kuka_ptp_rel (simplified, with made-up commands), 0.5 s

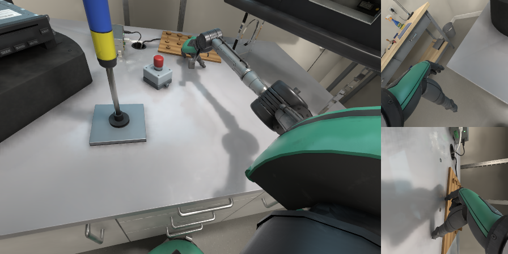R joints 62 53 -30 57 43 -45 -34, 687 -607 773, 16 -59 -79, 96 27 0, 66, tips 15 -12 123, 15 95 127, 6 44 75, -10 40 66, -21 40 59. L joints 32 -6 15 139 -24 -115 1, 448 330 847, -1 0 -100, -82 -57 1, 96, tips 15 12 123, 21 -106 124, 4 -106 125, -13 -107 122, -28 -104 102. Torso joints 135. Base. Head -42 38. Camera 180 -57 1165, 40 -53 -75, -64 -74 18

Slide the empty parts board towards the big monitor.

R: PTP_REL {A1 5.09, A2 -4.71, A3 -1.42, A4 -6.99, A5 -4.54, A6 0.76, A7 0.84}
R: GRIP(68.4)
R: SET_index({index_x 1.1, index_y 2.6, index_z -1.1})
